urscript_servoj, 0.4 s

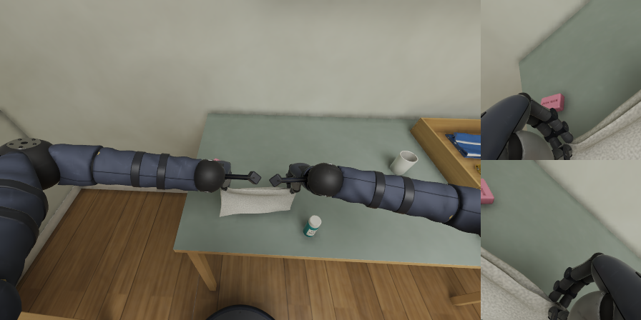R joints 60 50 -85 120 28 -72 77, 494 -167 120, 0 0 -100, 100 2 0, 3, tips 16 40 123, 24 58 125, 6 59 124, -10 43 56, -22 42 51. L joints 77 29 -104 112 34 -75 94, 501 49 123, 0 0 -100, -100 5 0, 0, tips 16 -43 123, 24 -57 125, 5 -55 124, -10 -43 56, -22 -42 51. Torso joints 808. Base. Head 0 49. Camera 128 0 677, 66 0 -75, 0 -100 0
servoj([1.0533, 0.8776, -1.4879, 2.0888, 0.4917, -1.2642, 1.3393]) # right
rq_move(246) # right
set_thumb([0.016, 0.040, 0.123]) # right
set_index([0.024, 0.058, 0.125]) # right
set_middle([0.006, 0.059, 0.124]) # right
set_ring([-0.010, 0.043, 0.056]) # right
set_little([-0.022, 0.042, 0.051]) # right
servoj([1.3524, 0.5031, -1.8134, 1.9492, 0.5897, -1.3083, 1.6330]) # left
rq_move(255) # left
set_thumb([0.016, -0.043, 0.123]) # left
set_index([0.024, -0.057, 0.125]) # left
set_middle([0.005, -0.055, 0.124]) # left
set_ring([-0.010, -0.043, 0.056]) # left
set_little([-0.022, -0.042, 0.051]) # left
set_torso([0.808])
set_base([0.000, 0.000, 0.0000])
set_head([-0.0006, 0.8500])

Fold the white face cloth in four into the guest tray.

servoj([1.0890, 0.9132, -1.4568, 2.1317, 0.5549, -1.2912, 1.3093]) # right
rq_move(255) # right
set_thumb([0.018, 0.061, 0.114]) # right
set_index([0.022, 0.048, 0.121]) # right
set_middle([0.006, 0.049, 0.120]) # right
set_little([-0.021, 0.041, 0.052]) # right
servoj([1.3850, 0.4907, -1.7773, 1.9661, 0.6424, -1.3482, 1.6152]) # left
set_thumb([0.018, -0.063, 0.114]) # left
set_index([0.021, -0.046, 0.121]) # left
set_middle([0.006, -0.045, 0.119]) # left
set_ring([-0.011, -0.043, 0.055]) # left
